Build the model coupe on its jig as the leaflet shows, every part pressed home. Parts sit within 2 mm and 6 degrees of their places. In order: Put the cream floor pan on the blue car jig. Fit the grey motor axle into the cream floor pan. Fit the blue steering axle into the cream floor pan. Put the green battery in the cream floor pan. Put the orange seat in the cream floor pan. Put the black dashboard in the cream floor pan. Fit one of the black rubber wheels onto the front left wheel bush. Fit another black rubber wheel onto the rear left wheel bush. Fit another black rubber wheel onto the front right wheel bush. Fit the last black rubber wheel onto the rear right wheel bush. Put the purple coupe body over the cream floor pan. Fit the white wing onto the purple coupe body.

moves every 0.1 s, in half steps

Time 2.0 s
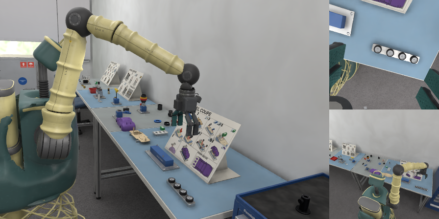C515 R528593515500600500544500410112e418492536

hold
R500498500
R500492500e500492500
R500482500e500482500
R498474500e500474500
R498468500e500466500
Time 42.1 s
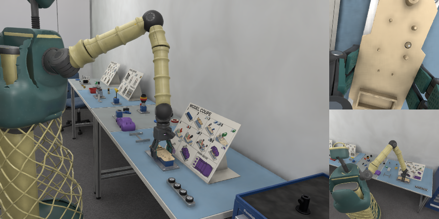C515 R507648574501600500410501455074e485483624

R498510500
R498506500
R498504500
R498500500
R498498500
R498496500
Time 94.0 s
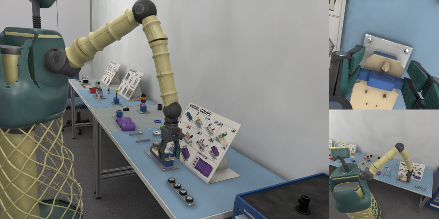C515 R516641556499600500411499455068e475473588

hold
R498498500
R498500500
R498502500
R499502502
R499502502
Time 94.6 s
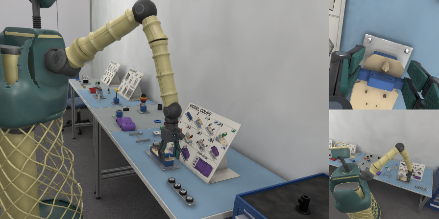C515 R516641556499600501411499455068e475473588

hold
hold
hold
hold
R498500500500500500514
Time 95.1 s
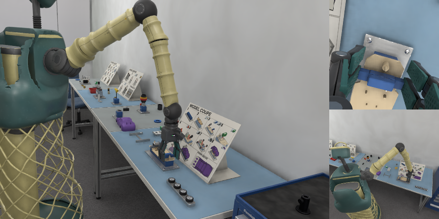C515 R516641556499600501411499455068e475473588

hold
hold
hold
hold
hold
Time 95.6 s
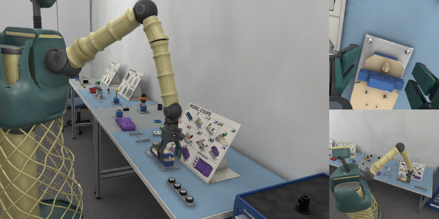C515 R516642556499600501411499455082e475473588

hold
hold
R495498503
hold
hold
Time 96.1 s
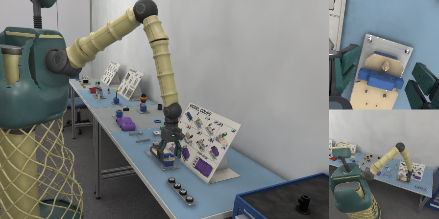C515 R516641556499600501411499455082e474472589

hold
R497476503
R495450503
R491430514
R488424529500498500484
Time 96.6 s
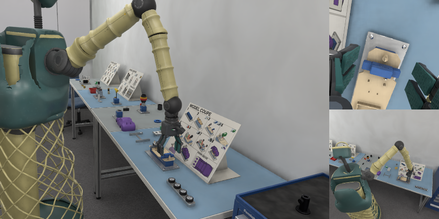C515 R515632557499600501411500455082e469464593

R481438552500488500500
R474464574500476500500
R470482589500472500500
R471492595500472500500
R473498597500470500500
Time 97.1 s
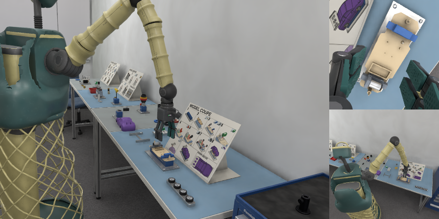C515 R509622577499600500422500438066e462453605

R474500592500470500500
R474502590500470500500
R475504588502470500500
R478506589502470501500
R482506589502470501500
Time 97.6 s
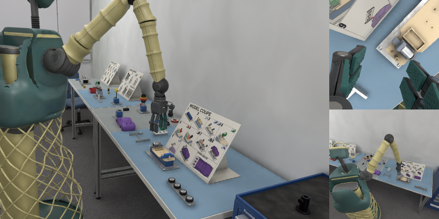C515 R500621604500600499443500418066e461451617

R480504589502472501500
R472498593500472500500
R473494595500470500500
R477496594502470500500
R488504589502470500500
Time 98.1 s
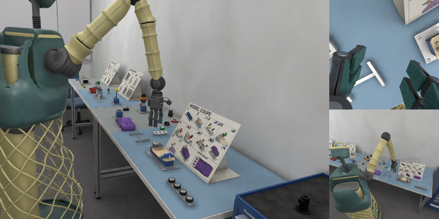C515 R495622629500600500469500405066e459449632

R497512583502468500500
R509520580502468500500
R516524578502470501500
R514518579500470502500
R511512582500468500500
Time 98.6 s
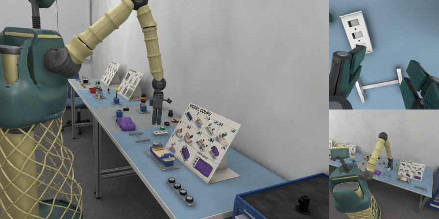C515 R497627649499600500495500400066e461454647

R507512583501468498500
R509514582501468498500
R512516579502468500500
R512516579502470501500
R509514574502472500500
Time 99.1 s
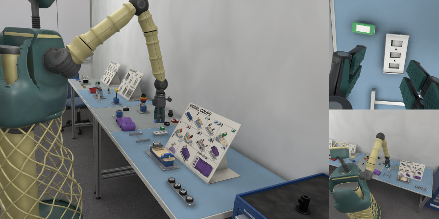C515 R500631674500600500529500404066e462460660

R505510567502474500500
R504506552502480500500
R504506536500486500500
R502504516
hold
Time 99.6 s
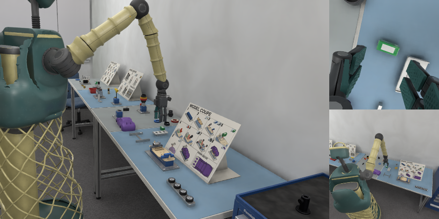C515 R502634687500600499544500410066e462464667

R498498500
hold
hold
hold
hold
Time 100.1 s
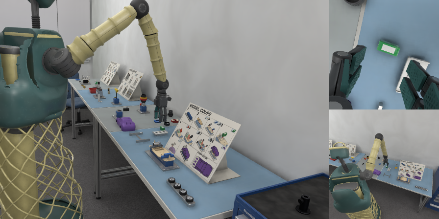C515 R501634687500600500544500410066e462464667

hold
hold
R500498498
R501500498
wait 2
R498498500
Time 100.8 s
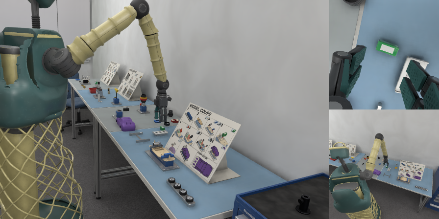C515 R502634687500600500544500410066e462464667

R498500500500500500488
R503506503
R509516504500502498500
R514526505500506498500
R514530507500506500500
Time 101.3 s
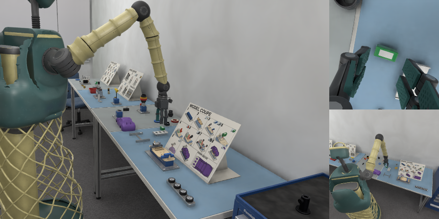C515 R504638688500600500542500409054e464467669

R514532505502504500500
R509534504502504500500
R505536503
R502536501
R500526500
